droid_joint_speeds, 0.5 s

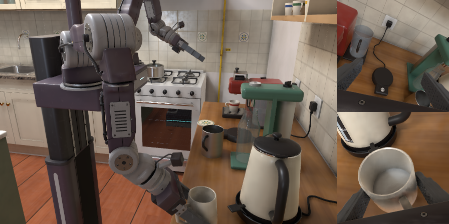R joints 49 73 106 110 45 2, 445 -364 61, 66 25 -71, 34 -94 0, 83. L joints 68 16 144 86 59 40, 364 345 355, 84 -21 -50, -9 -96 25, 110. Torso joints 880. Camera 474 -910 535, -19 92 -34, 98 20 0

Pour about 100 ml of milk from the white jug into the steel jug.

[0.00, -0.07, 0.07, 0.00, 0.00, 0.00, 0.34, 0.00, 0.00, 0.00, 0.00, 0.00, 0.00, 0.00, 0.000]
